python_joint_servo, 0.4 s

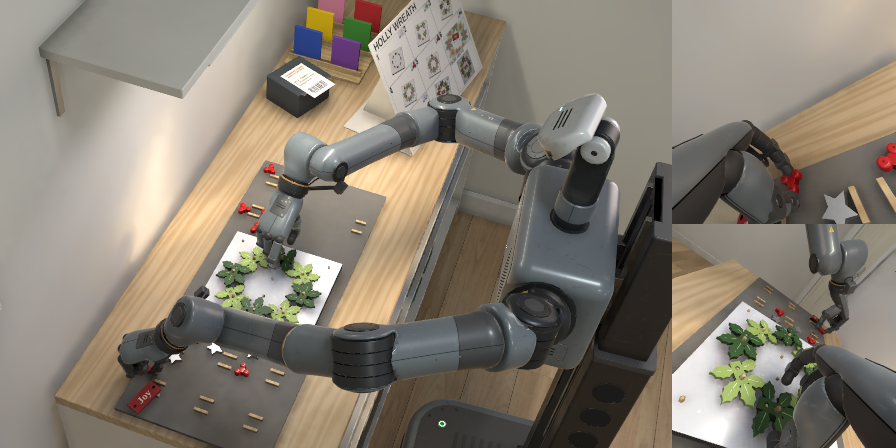R joints 53 49 -50 105 83 -63 -17, 571 -37 53, 0 1 -100, 28 96 1, 34, tips 17 12 112, 27 81 114, 6 44 74, -13 40 66. L joints 94 60 -119 83 68 -34 75, 732 295 26, 0 0 -100, -98 -20 0, 7, tips 17 -30 123, 25 -63 125, 6 -45 64, -14 -43 57. Torso joints 555. Base. Camera 241 1154 1486, 12 -67 -73, -96 -26 7
right.servo_j([0.931, 0.852, -0.868, 1.824, 1.442, -1.096, -0.295])
right.gripper.move(0.034)
right.move_thumb(0.017, 0.012, 0.112)
right.move_index(0.027, 0.081, 0.114)
right.move_middle(0.006, 0.044, 0.074)
right.move_ring(-0.013, 0.040, 0.066)
left.servo_j([1.643, 1.039, -2.081, 1.448, 1.187, -0.588, 1.312])
left.gripper.move(0.007)
left.move_thumb(0.017, -0.030, 0.123)
left.move_index(0.025, -0.063, 0.125)
left.move_middle(0.006, -0.045, 0.064)
left.move_ring(-0.014, -0.043, 0.057)
torso.move(0.555)
base.move(0.000, 0.000, 0.000)

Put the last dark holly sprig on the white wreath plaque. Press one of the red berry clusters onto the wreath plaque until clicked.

right.servo_j([0.957, 0.863, -0.844, 1.838, 1.468, -1.128, -0.277])
right.move_thumb(0.017, 0.011, 0.112)
right.move_index(0.026, 0.081, 0.114)
right.move_middle(0.006, 0.043, 0.075)
left.gripper.move(0.000)
left.move_thumb(0.020, -0.043, 0.120)
left.move_index(0.024, -0.051, 0.121)
left.move_ring(-0.013, -0.043, 0.057)
